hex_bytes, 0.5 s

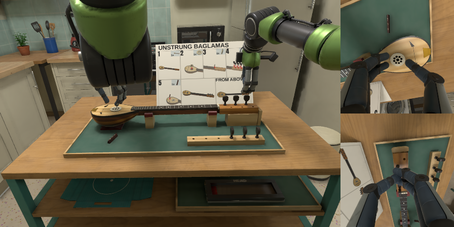R 259 272 721, 0 100 0, -3 0 -100, 0, tips 0 0 141, 12 -1 144, -12 -1 144. L -219 284 711, 0 100 0, -92 0 39, 34, tips 0 26 145, 12 -25 146, -12 -25 147. Base. Camera 1289, -2 44 90, 100 5 0

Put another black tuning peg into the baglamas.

80C7FE7F0800800800E148006B188280093F85D80093E85D8067FF7FD800800800BB5800800800800800800800800800800800800
